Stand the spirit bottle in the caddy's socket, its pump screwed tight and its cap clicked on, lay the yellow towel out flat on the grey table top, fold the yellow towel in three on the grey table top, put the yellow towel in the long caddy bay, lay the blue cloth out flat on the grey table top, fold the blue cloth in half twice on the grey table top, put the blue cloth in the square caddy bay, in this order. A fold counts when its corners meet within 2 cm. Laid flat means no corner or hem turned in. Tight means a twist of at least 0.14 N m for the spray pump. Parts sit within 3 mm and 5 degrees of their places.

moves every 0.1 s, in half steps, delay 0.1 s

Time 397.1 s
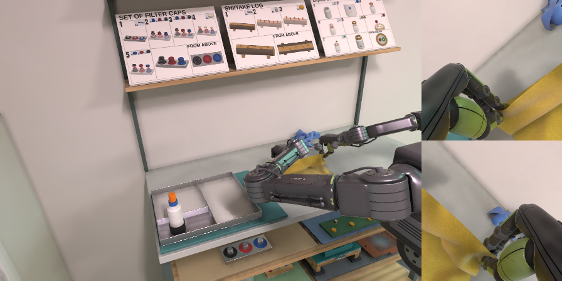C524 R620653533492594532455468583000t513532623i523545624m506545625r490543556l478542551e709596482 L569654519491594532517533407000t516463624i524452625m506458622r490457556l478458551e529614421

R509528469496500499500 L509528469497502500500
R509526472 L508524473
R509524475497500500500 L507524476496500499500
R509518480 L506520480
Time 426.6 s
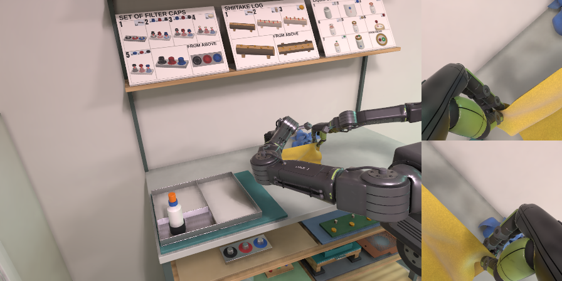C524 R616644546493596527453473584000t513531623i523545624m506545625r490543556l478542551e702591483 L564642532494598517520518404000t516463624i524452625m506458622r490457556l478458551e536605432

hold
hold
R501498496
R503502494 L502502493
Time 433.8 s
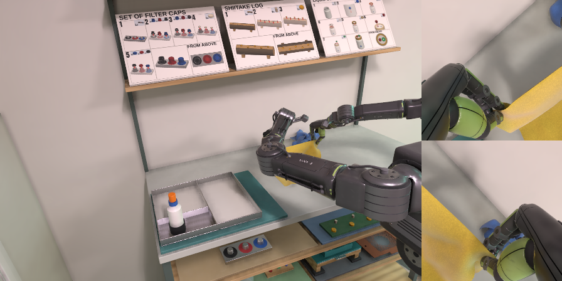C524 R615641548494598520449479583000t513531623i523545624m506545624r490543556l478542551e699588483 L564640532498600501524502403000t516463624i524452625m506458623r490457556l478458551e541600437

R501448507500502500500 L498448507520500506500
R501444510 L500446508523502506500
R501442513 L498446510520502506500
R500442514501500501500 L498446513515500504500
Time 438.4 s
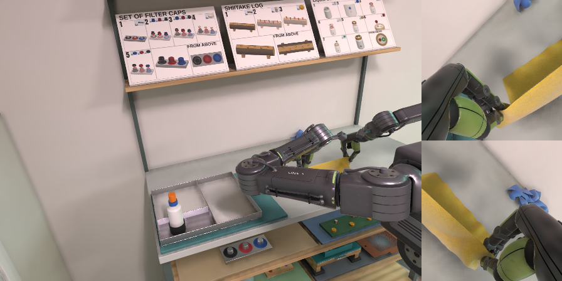C524 R632641499497600505453494588000t513531623i523545624m506545624r490543556l478542551e722582478 L580640485496600505519506402000t516463624i524452625m506458622r490457556l478458551e523603417

R496512476499508501500 L492504491497508503500
R496508482497508500500 L493504496497508500500
R494510491494504500500 L493508501496506499500
R494506503493502498500 L493506510494504500500
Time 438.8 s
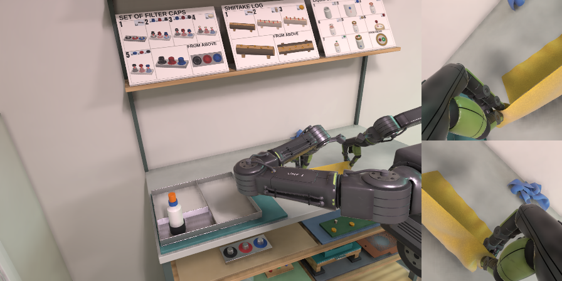C524 R631644494495600504458495591000t513531623i523545624m506545624r490543556l478542551e719583479 L579641483494600504513505401000t516463624i524452625m506458622r490457556l478458551e521601414

R497504511 L496504515496502499500
R498500513496502499500 L497504514
R500500508 L498500507499500499500
hold
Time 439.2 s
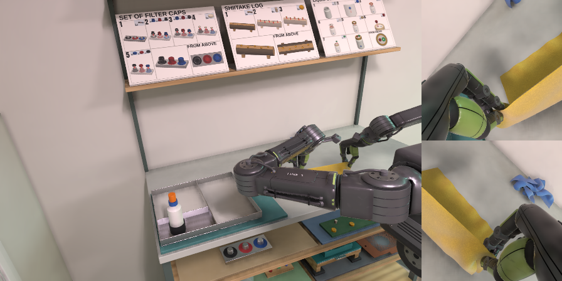C524 R630645496496600500460499592000t513531623i523545624m506545624r490543556l478542551e718584479 L577643486495600501512501401000t516463624i524452625m506458622r490457556l478458551e521602415

hold
L501498499
hold
L501500499
R504500493503498500500 L503504492503500500500
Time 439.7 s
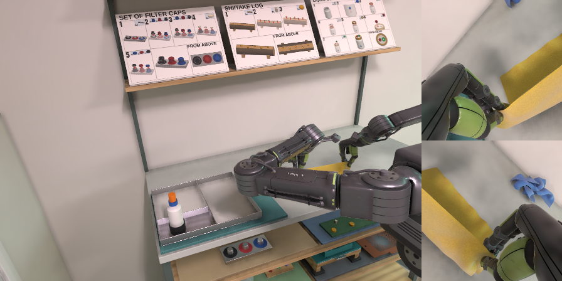C524 R630645496496600499460499592000t513531623i523545624m506545624r490543556l478542551e718584479 L577643487496600500512501401000t516463624i524452625m506458623r490457556l478458551e521602415

R507506487507498499500 L507512485504498499500
R507512482509498497500 L509520478507496499500
R510518479509496497500 L509526472509496497500
R512524478510496499500 L510532468510496499500
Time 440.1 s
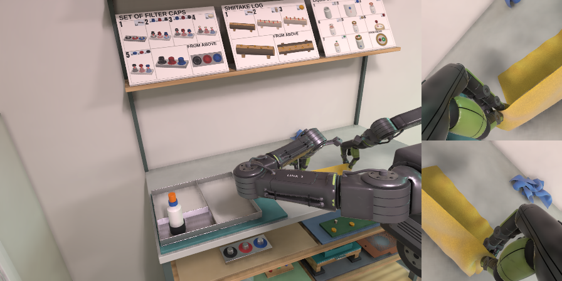C524 R631647495497600503459496591000t513531623i523545624m506545624r490543556l478542551e718584479 L578646484496600504513504401000t516463624i524452625m506458622r490457556l478458551e521604413

R512528478510496499500 L512534469510496499500
R512530478508496500500 L512534469508496500500
R512534478508496503500 L510534470508496503500
R510534479507496502500 L509534472507496502500
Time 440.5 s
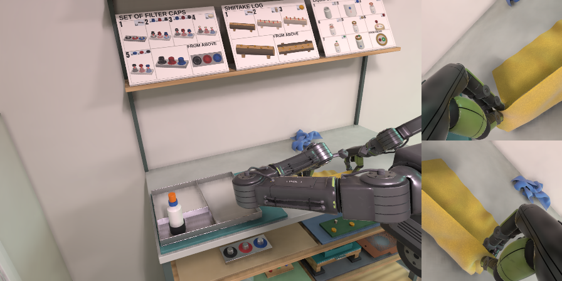C524 R633653490498599510456490589000t513531623i523545624m506545624r490543556l478542551e718588480 L581653478497599511516511402000t516463624i524452625m506458622r490457556l478458551e519609410

R507532479506498500500 L509532475506498500500
R506526480 L506526477
R506520483 L505518482
R503510492 L503510489
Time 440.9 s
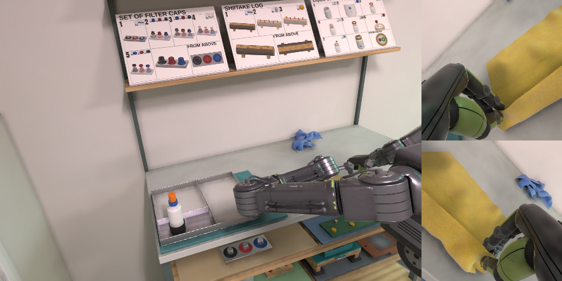C524 R634660486497599514454486588000t513531623i523545624m506545624r490543556l478542551e718594480 L582660473496599515518515403000t516463624i524452625m506458622r490457556l478458551e520614407

hold
R501498499
hold
hold
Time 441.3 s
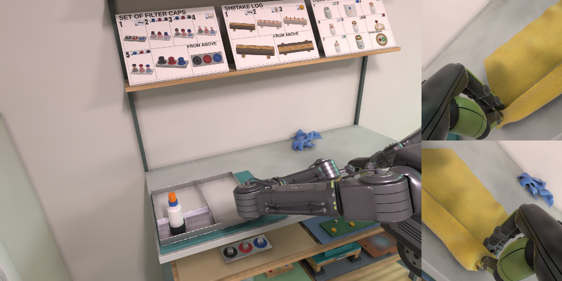C524 R635661485497599514455486588000t513531623i523545624m506545624r490543556l478542551e718595480 L582661472496599514518515403000t516463624i524452625m506458622r490457556l478458551e520615407

hold
Rt505527489i496490495m498489493r500500501l500500501 Lt503471486i495514493m499507494r500500501
Rt503514496i500503500m500503498r500499502 Lt501487495i499501499m500494500r500500503l501502502
Rt502498500i502520503m500516501r500499505l501498504 Lt499507500i501485500m501478503r500502508l500501504
Rt501492501i500521502m500518501r500498505l501497507 Lt499514501i500481501m501474503r500502505l500502505
Rt501488502i500519501m499521501 Lt498518502i499482500m500476502r500501503
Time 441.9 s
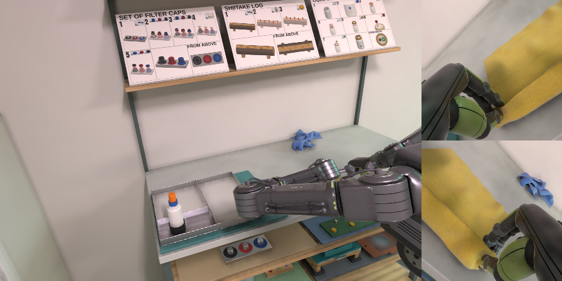C524 R635661485497599514455486588002t514534623i524551625m507552624r490542558l478541552e718595480 L582661472496599514518515403000t517461623i524447626m506450623r490458559l479460553e520615407

Rt500492501i499511499m500512500r500500502 L501498499t499511501i499487499r500500502l500500502
Rt500497500i499505499m500505500r500500502l500500502 Lt500503500i500496499m500497500l501500502
Rr500500502 Li500500499r500500502
Rr500500502 Lt500499500i500502500m500502500r500500502l500500502
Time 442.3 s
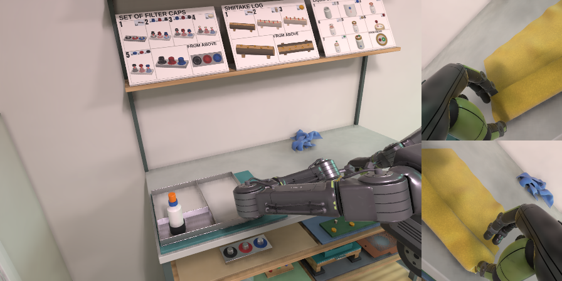C524 R635661485497599514454486588032t515523624i524570625m506570625r490541563l479539559e718595480 L582661472496599514518515403035t515477624i524428625m506427625r490459564l478461557e520615407

Rr500500502 Ll500500502
Rt500501500
Rr500499501
Rr500499501
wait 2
R500484500t500498500i500501500m500501500 L500482500499500501500t500501500i500499500m500499500
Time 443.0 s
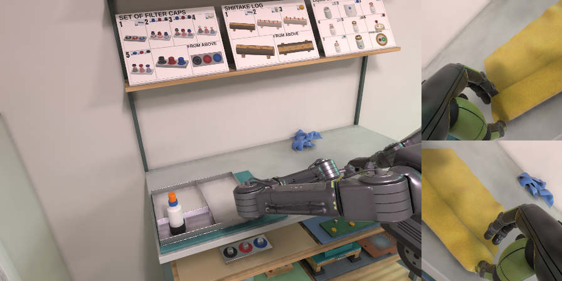C524 R635661485497599514454486588031t515524624i524570625m506570625r490540566l479539559e718595480 L582661472496599514518515403032t515476624i524430625m506429625r490459566l479461560e520615407

R500468503497500500500t500496500i500504500m500504500 L501466501497500500500t500504500i500496500m500497500
R497458508494500500500 L501458507496500499500e500472514
R496458513494500500500t500495500i500505500m500505500 L500458514496500499500t500505500i500495500m500496500
R495466524496502499500 L494466528494502500500
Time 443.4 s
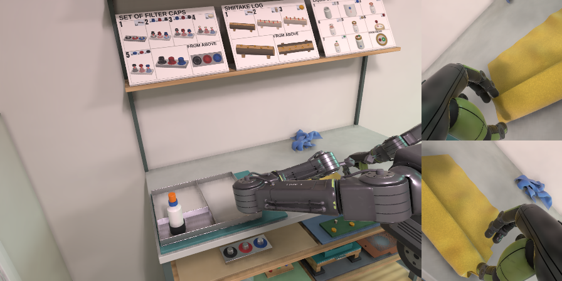C524 R634655487497599512454488588038t515520624i524574625m506574625r490540566l479539559e719591480 L582655473496599512518513402039t515480624i524426625m506427625r490459566l479461560e519612408

R494476537496504499500t500496500i500504500m500504500 L491478542494504500500t500504500i500496500m500496500
R491484548494504500500 L488488559496504499500
R489488555494504500500t500497500i500503500m500503500e493484501 L488492568496506499500t500503500i500497500m500497500
R492494558496506499500 L489492572496506499500
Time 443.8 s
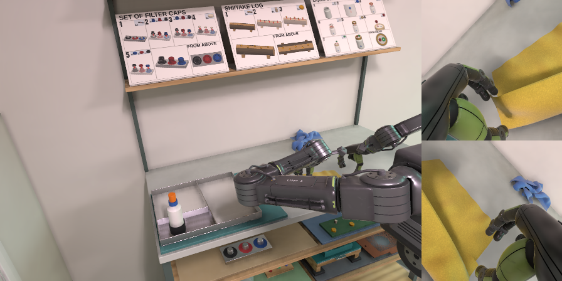C524 R632650495498600508457492590047t515516624i524578625m506578625r490540566l479539559e719587479 L580651484497600508515508401047t515484624i524422625m506422625r490459566l479461560e521609412

R492498558496506499500 L490494571496504499500
R493508556494506500500 L490506565496504499500
R495514555496504499500 L493512562496506499500
R496524551496504499500 L495522558497506500500
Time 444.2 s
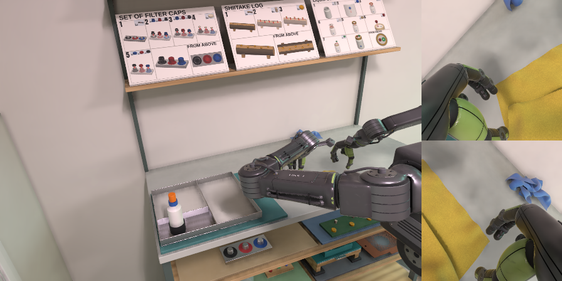C524 R630651508499600503460497592050t515515624i524579625m506579625r490540566l479539559e717586480 L578652499499600504511504401050t515485624i524421625m506421625r490459566l479461560e525607418

R495530547497504500500 L495530552497504500500e525506529
R497534534497504500500 L495536538497502500500
R500536523 L495536524
R500534511 L500534511
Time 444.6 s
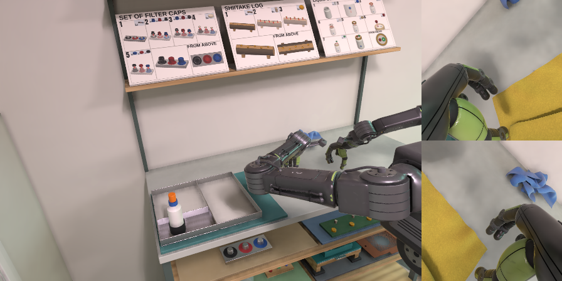C524 R630659517501600500463500593050t515515624i524579625m506580625r490540566l479539559e713589481 L577659509499600500508501400050t515485624i524421625m506421625r490459566l479461560e530609424

R500528506 L501528504
R500514503 L501516501
R501504499
hold
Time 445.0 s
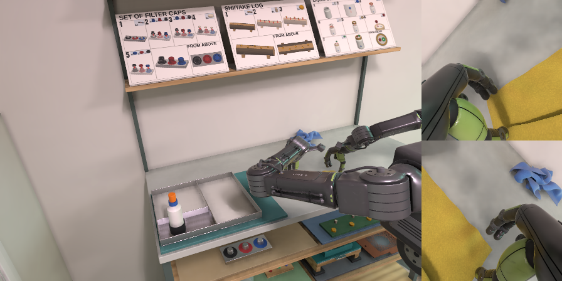C524 R629664519500600501463500593050t515515624i524579625m506580625r490540566l479539559e712593482 L577664511499600501508501400050t515485624i524421625m506421625r490459566l479461560e531612425

hold
R497498500500504500500 L497498506500502500500
R494500500500506500500 L493500513500506500500
R492502500500506500500 L490500518500508500500
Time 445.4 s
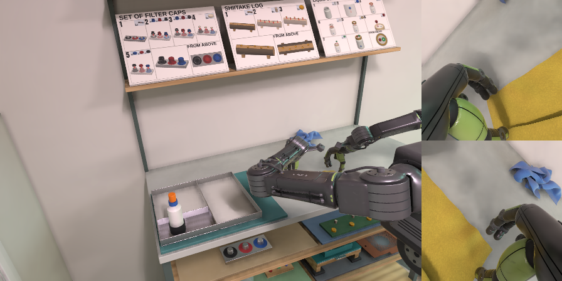C524 R629664519500600501464500593050t515515624i524579625m506580625r490540566l479539559e711593482 L576664512499600501507501400050t515485624i524421625m506421625r490459566l479461560e532612425

R492502500500508500500 L490502518500508500500
R494504500500508500500 L494504514500508500500
R497506500501506501500 L497506506500506500500
R500510497501504501500 L500510500501504499500
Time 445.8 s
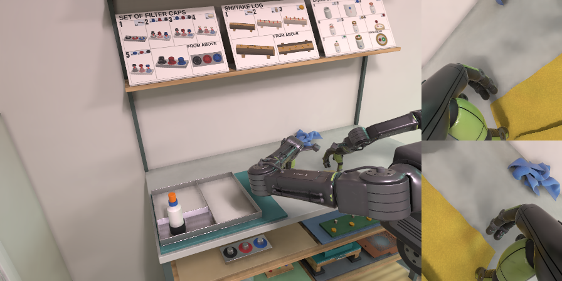C524 R628665519500600500469500595050t515515624i524579625m506580625r490540566l479539559e708594482 L574665516499600501501501400050t515485624i524421625m506421625r490459566l479461560e533612426

R501512496500502500500 L499512499
R500508497
L501500499
hold
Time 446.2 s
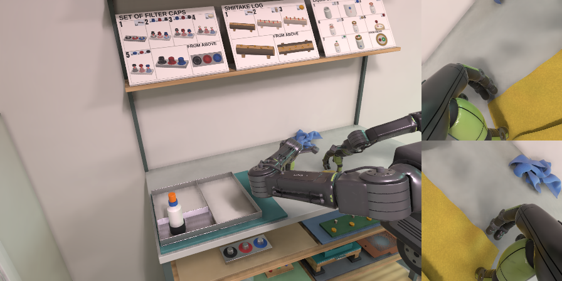C524 R627668519500600501471500596050t515515624i524579625m506580625r490540566l479539559e708596483 L574667516500600501500501400050t515485624i524421625m506421625r490459566l479461560e533613426

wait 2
R501500499 L500500497
R501502499 L500502497
R501504499 L500504497
R500506497 L501506499
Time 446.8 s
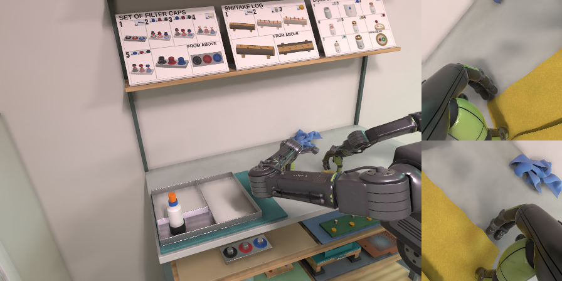C524 R627668519500600501471499596050t515515624i524579625m506580625r490540566l479539559e708596483 L574668516500600501500501400050t515485624i524421625m506421625r490459566l479461560e533613426

R500506497 L501506499
R503508497 L500508497
R501508499t501499501
hold
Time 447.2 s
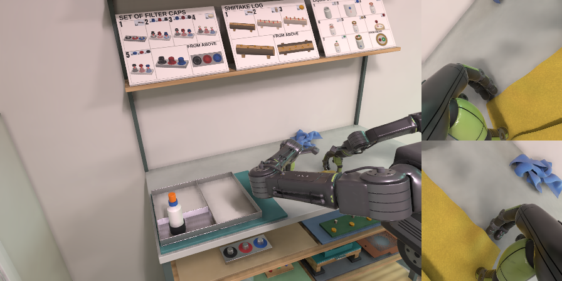C524 R627668519500600501470499596049t514515624i524579625m506580625r490540566l479539559e707596483 L574668516500600501500501400050t514485624i524421625m506421625r490459566l479461560e533614426

Rt502499501
R503508497 Lt501500500
hold
R503508497496500499500 L499506499496500501500
R501506499494500497500 L500506500493500501500t502500501
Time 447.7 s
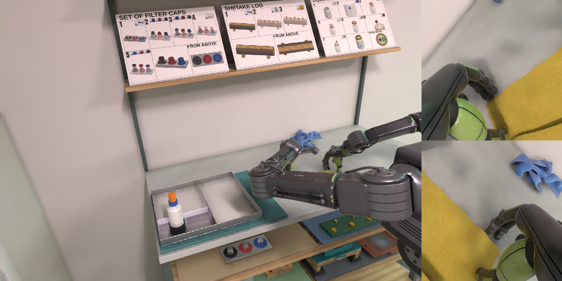C524 R627668519500600500470500596050t514515624i524579625m506580625r490540566l479539559e707596483 L574668516500600501500501400050t514486624i524421625m506421625r490459566l479461560e533614426

R501506499496500499500t502498500
L500506497
Ri500500501 Li500499501m500499501
hold
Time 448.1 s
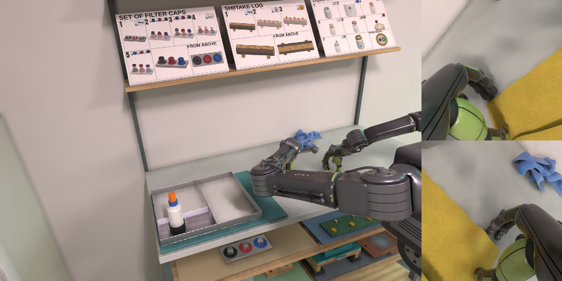C524 R627668520501600498470503595050t516514625i524579625m506579625r490540566l479539559e707596483 L574668516499600498500498400050t515486625i524421625m506421625r490459566l479461560e534613427

hold
Rt499501500
Li500498500
hold
Lt500500499m501499500
Ri501501500 Lm501498500
hold
R501506496499500499500
R501506496501500499500
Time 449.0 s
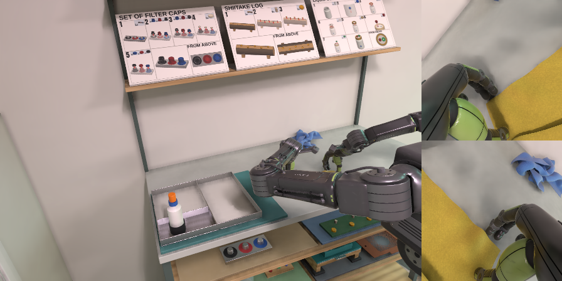C524 R627668520500600498470502595050t515514625i524579625m506579625r490540566l479539559e707596483 L574668516499600499500499400050t515486624i523422625m507421625r490459566l479461560e534613427

Li500497501
Ri500501500
Ri500501500 Li501497501
R503508497 Lm499500500
Rt499500500 Lm499501500
Li501496500
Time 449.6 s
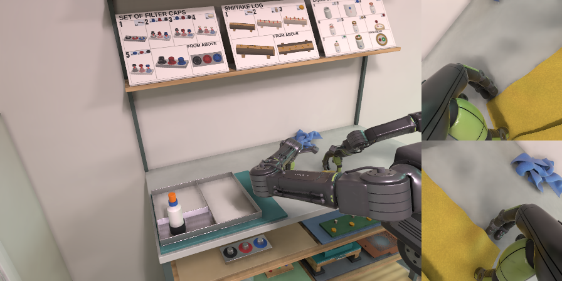C524 R627668519501600499470501595050t515514624i524579625m506579625r490540566l479539559e707596483 L574668516499600499500499400051t515486624i524422626m506420625r490459566l479461560e534613427

L500508497m500501500
Li500496500
Ri500501500 L500508497499500501500
L500508497500500500500i500496500
R503506497 L500506497501500501500
R503506497500500500500 L500506497t500500501
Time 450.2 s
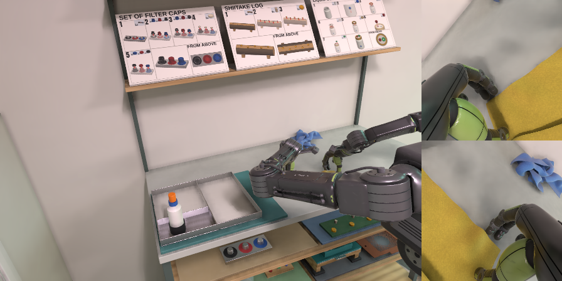C524 R627668519501600499470501596050t515514624i524579625m506580625r490540566l479539559e707596483 L574668516500600500500500400051t515486624i524420625m506421625r490459566l479461560e534614427

Rm500499501 Li500498500
Li500502500
Rt500505500i500495500m500495500 Lt500495500i500505500m500505500
Rm500495500
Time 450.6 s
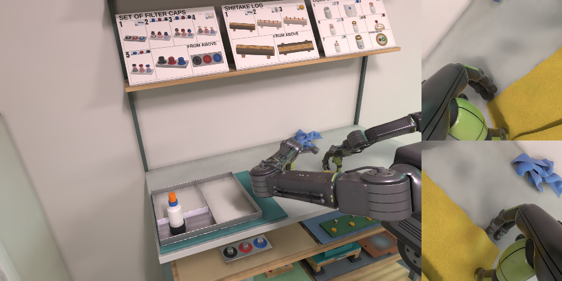C524 R627668520500600499470501595050t515514624i524580625m506579625r490540566l479539559e707596483 L574668516499600500500500400051t515486625i524419626m506421625r490459566l479461560e534613427

Ri500495500m500494500 Li500505500m500505500
Rt500505500i500495500m500495500 Lt500495500i500505500m500505500
Ri500495500m500495500 Li500505500m500505500
R501508499t500505500i500495500m500495500 Lt500495500i500506500m500505500
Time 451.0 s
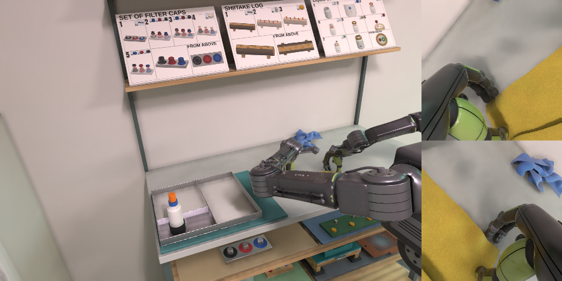C524 R627668519501600499470501595041t515516625i524573625m506572625r490540566l479539559e707596483 L574668516499600499500499400043t515484625i524426626m506428625r490459566l479461560e534613427

Rt500505500i500495500m500495500 Lt500495500i500506500m500505500
R503506500t500506500i500495500m500495500 Lt500494500i500506500m500505500
R503506500t501506500i500495500m500495500 Lt500494500i500506500m500505500
Rt501507500i500495500m500495500 Lt500493500i500506500m500505500
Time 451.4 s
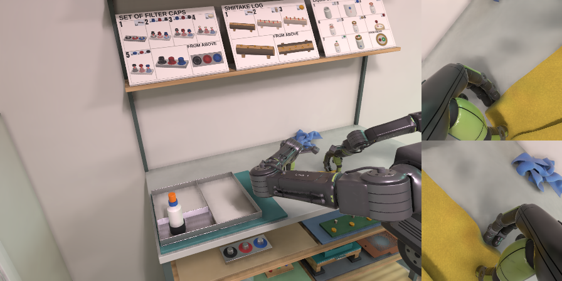C524 R627668519501600499470502595033t514518625i524567625m506566625r490540566l479539559e707596483 L574668516499600499500499400035t515483625i524433626m506434625r490459566l479461560e534613427

Rt501507500i500495500m500495500 L499506499t500492500i500506500m500505500
Rt501508499i500495500m500495500 Lt501492500i500506500m500505500
Rt500509499i500495500m500495500 L499506499t501491499i500506500m500505500
R503506500i500495500m500495500 Lt501491499i500506500m500505500
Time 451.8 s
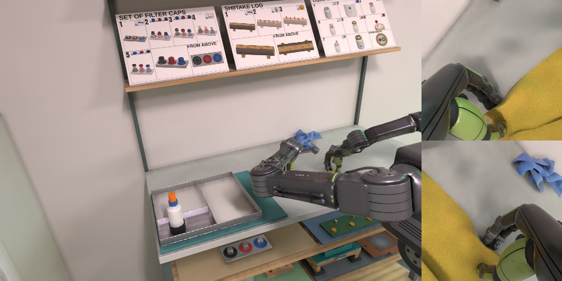C524 R627668519501600498470502595023t515522625i524560626m506560625r490540566l479539559e707596483 L574668516499600499500499400023t514478625i524440626m506441625r490459566l479461560e534613427

Rt500506500i500494500m500495500 Lt501491500i500506500m500505500
Rt500505500i500494500m500495500 Lt500493500i500507500m500505500
Rt500506500i499493500m500494500 Lt500493500i499507499m500505500
Rt500506500i499493499m500494500 Lt500491499i499507498m500505500
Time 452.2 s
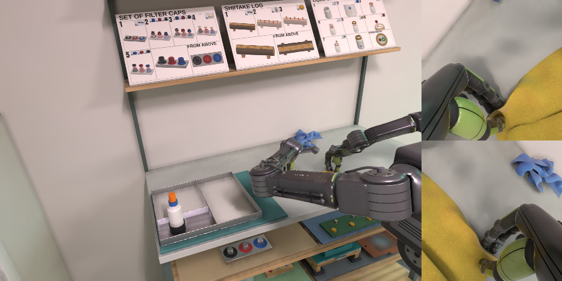C524 R627668519500600499470501595010t514529625i524555626m506554626r490540566l479539559e707596483 L574668516499600500500500400009t515471625i524447626m506447626r490459566l479461560e534613427

Rt501506500i499493498m500494500 Lt501492499m500505499
Rt501507500 L499506499m500504499
Rt501506499m500497499 Lt502484495i498505498m499506496r500500499l500500499
Rt502516495i498494498m499492496r500500499l500500499 Lt504471489i496512495m499511493r500500497l500500497
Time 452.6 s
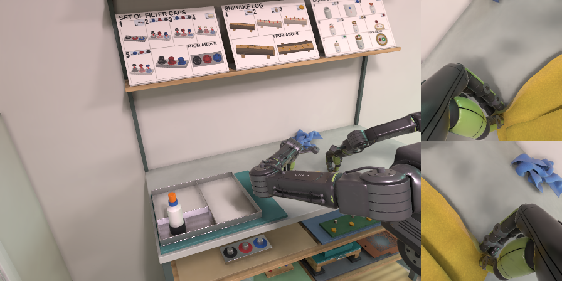C524 R627668519500600499470501595002t515532626i524549625m507549627r490540566l479539559e707596483 L574668516499600500500500400001t514467625i524452625m506451625r490459566l479461560e534613427

Rt503528489i496488495m498486492r500500497l500500497 Lt505463482i494517492m498516490l501500497
Rt504537482i495484492m497482488l501500497 Lm500514491r500500497
Rt504536483r500500497 Lm500514492r500500497l501499498
Rr500500497l501501498 Lt505465483l500500498
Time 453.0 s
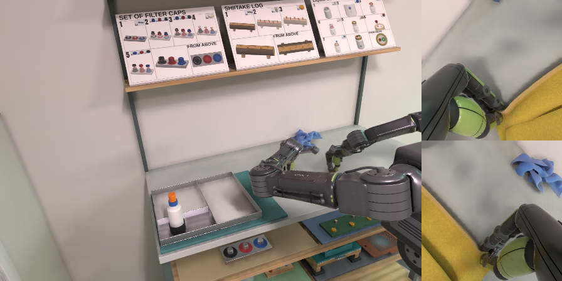C524 R627668520500600499470501595000t515535624i522547625m506548626r490540563l479539557e707596483 L574668516499600500500500400000t515463624i524453625m505454624r490459562l479461556e534613427

Ri496485492m497483489l501501498 Lr500500497l500500498
Rr500500497l500500498 Lm498515491l500500498
Rr500500497l500500498 Li493516492r500499497l500499498
R503498494i495484492l500500498 L500496497l500499498
R503484494r500501498l500501498 L500484497r500499498l500499498
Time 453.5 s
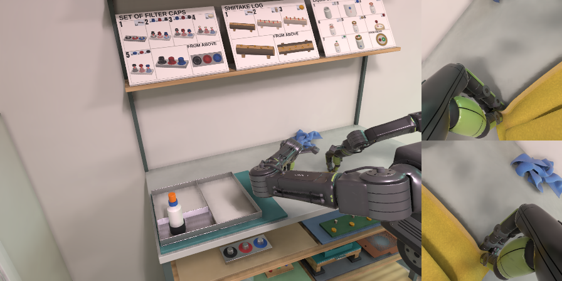C524 R627668520500600499470501595000t515535624i523547625m507548626r490540560l479540554e707596483 L574668516499600500500500400000t515463624i524453625m506454624r490459559l479460553e534613427

R503466497r500501498 L500464497t505464482r500499498
R501450499503500500500l500501499 L501446496503498500500l500499499
R503440494506498500500r500501499l500501499 L502436490506496500500r499499499
R502434490507496502500 L503432483507496502500
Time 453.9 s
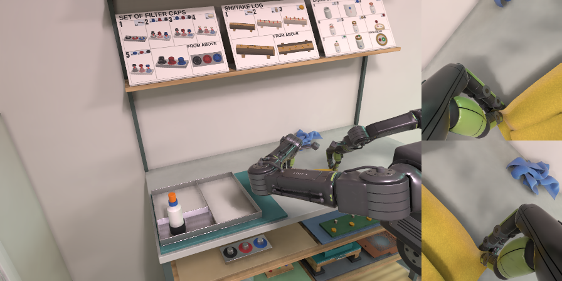C524 R628663519501600500470501596000t515536624i524547624m507548626r490541557l479541552e708593482 L574662516499600500501500400000t515463624i525453625m506454624r490458556l478459551e532611427

R502432487507494502500r499501499l500501499 L502430479508496500500
R502430484508494500500r499501499 L502430473508494500500r500499500
R503430486508496500500r500501499 L503430472508494500500
R503430489510496502500r500501499 L506432475510496502500e486470491
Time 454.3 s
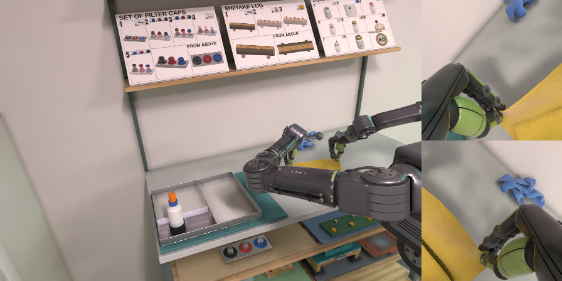C524 R628648517500600505467495594000t515536624i524547624m507548626r490542556l478542551e712586481 L575647512498600506504507400000t515463624i525453625m506454624r490457556l478458551e529606424

R504430490511494500500 L505432476510494502500
R504430487511494500500 L505432476510494502500
R504428487511494503500 L505428479513494502500
R504430487511494503500e514466489 L505432479511494503500
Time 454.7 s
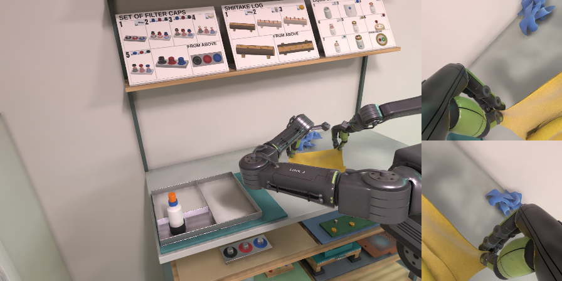C524 R628633515499599514463487592000t515536624i524547624m507548626r490543556l478542551e715580479 L575633507497599514508515401000t515463624i525453625m506454624r490457556l478458551e525600421

R503432489513494502500 L506432477511494503500
R502430490513494502500 L509432478511494503500
R503432489513494502500 L507434479511494503500
R503430489513492502500 L507430482513494502500
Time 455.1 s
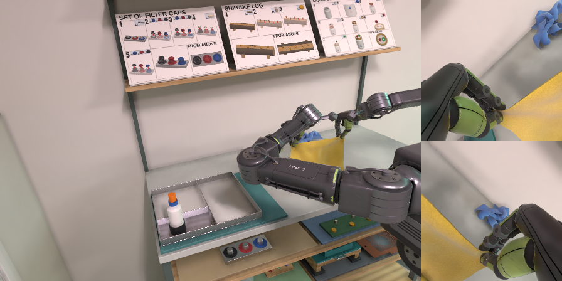C524 R629619514496597522459478589000t515536624i524546624m507548626r490543556l478542551e718573477 L576618503494597523513524404000t515463624i525453625m506454624r490457556l478458551e524595420

R503432489513492502500 L507430479513494502500
R503430492513494504500 L507430476513494504500
R504430490514494506500 L507434476514494506500e501466499
R504430487515494504500 L507434476515494504500
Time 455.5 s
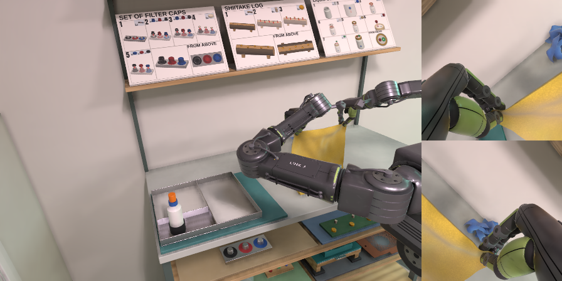C524 R629604512493595531455469584000t515536624i524546624m507548626r490543556l478542551e721568474 L578604499491594532516533407000t515463624i525453625m506454624r490457556l478458551e525589420

R506432486514494503500 L507434476514494503500
R506430486514494503500 L507432476514494503500
R504434487514496503500e510476485 L506434480513494504500
R500440489511498503500 L504438485510498504500
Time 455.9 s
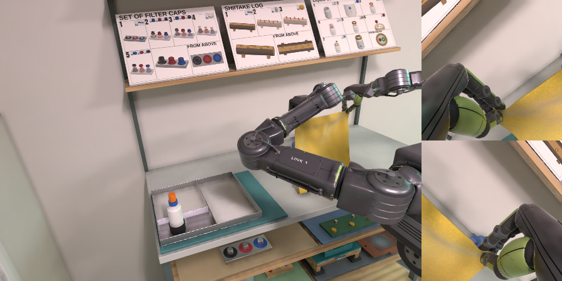C524 R630589510489590541453459578000t515536624i524546624m507548626r490543556l478542551e724563471 L579589495487590542520544412000t515463624i525453625m506454624r490457556l478458551e525582420

R500450492507498502500 L503448489507500502500
R502460493504500501500 L502460493504500501500
R501474496 L500474494
R500488497501500501500 L501488496501500501500
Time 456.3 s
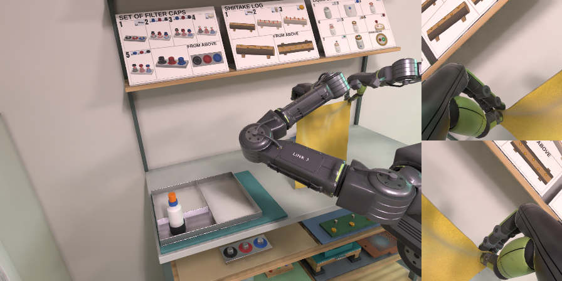C524 R630578509487588546453453575000t515536624i524546624m507548626r490543556l478542551e725559468 L579578493485587547520549415000t515463624i525453625m506454624r490457556l478458551e527577420

R501496499
hold
hold
hold
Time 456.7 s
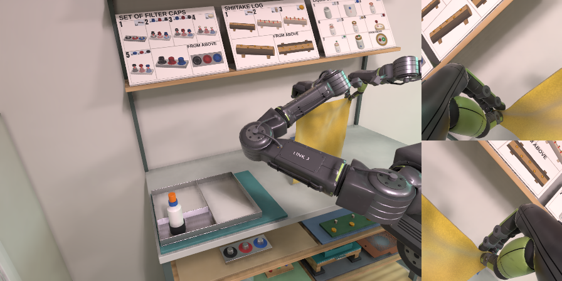C524 R630576509486587547453453574000t515536624i524546624m507548626r490543556l478542551e725559468 L579577493484587547519549415000t515463624i525453625m506454624r490457556l478458551e527577420

hold
hold
hold
hold
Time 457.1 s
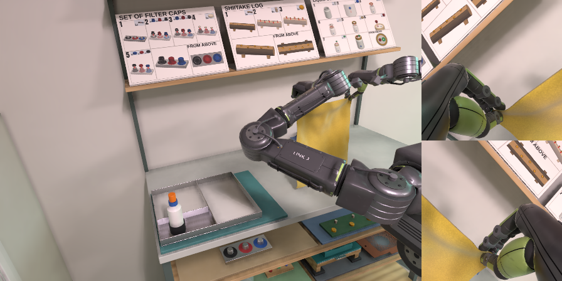C524 R630577509486587547453453574000t515536624i524546624m507548626r490543556l478542551e725559468 L579577493484587547519550415000t515463624i525453625m506454624r490457556l478458551e527577420

hold
hold
hold
hold
